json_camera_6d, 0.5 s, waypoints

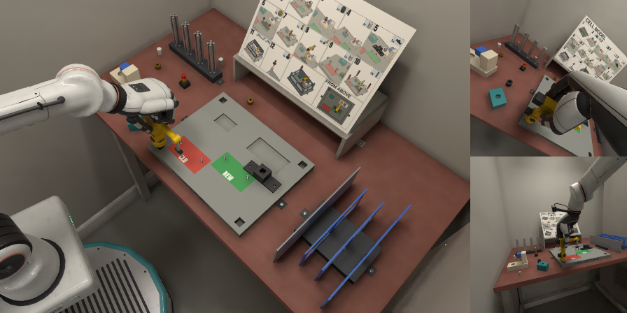R -212 -90 1015, 4 52 86, 72 -61 34, 21, tips 22 45 176, 34 87 178, 9 87 177, -14 61 79, -31 59 73. Base. Camera 956, 0 -53 -85
{"arm": {"position": [-0.212, -0.090, 1.015], "rotation": [-0.696, -0.602, 0.392, 0.717, -0.610, 0.337], "gripper": 0.021, "thumb": [0.022, 0.045, 0.176], "index": [0.034, 0.087, 0.178], "middle": [0.009, 0.087, 0.177], "ring": [-0.014, 0.061, 0.079], "little": [-0.031, 0.059, 0.073]}, "base": [0.000, 0.000, 0.000]}

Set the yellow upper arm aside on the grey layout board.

{"arm": {"position": [-0.212, -0.083, 1.026], "rotation": [-0.699, -0.602, 0.387, 0.715, -0.613, 0.338], "gripper": 0.006, "thumb": [0.024, 0.064, 0.170], "index": [0.032, 0.076, 0.174], "middle": [0.009, 0.079, 0.174], "ring": [-0.014, 0.061, 0.079], "little": [-0.030, 0.059, 0.073]}, "base": [0.000, 0.000, 0.000]}
